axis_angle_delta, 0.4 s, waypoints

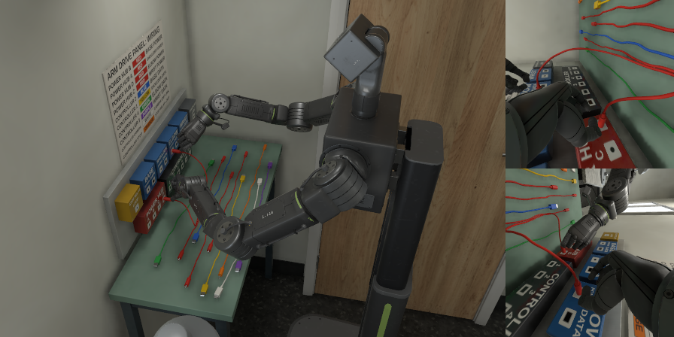R 656 -152 1070, 71 7 -70, -11 99 -1, 6, tips 15 26 91, 15 52 92, 6 36 60, -9 34 52, -18 33 47. L 643 -30 951, 71 6 -70, -9 100 0, 6, tips 15 -26 90, 15 -52 91, 5 -38 57, -8 -35 50, -18 -34 46. Base. Camera 19 1047 1975, 24 -76 -60, -95 -30 0

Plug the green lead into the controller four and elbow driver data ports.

right position: -4.8 -1.8 0.7; rotation: 0.02 -0.04 -1.00 18.8; gripper: 1.2; thumb: 0.0 -0.4 0.0; index: -0.1 0.5 0.0; middle: -0.1 0.1 0.2; ring: 0.0 0.0 0.2; little: 0.0 0.0 0.1
left position: -7.2 0.5 3.9; rotation: 0.01 -0.13 0.99 11.6; gripper: 1.2; thumb: -0.1 0.4 0.0; index: -0.1 -0.5 0.0; middle: 0.0 0.1 0.4; ring: 0.0 0.2 0.4; little: 0.0 0.1 0.4
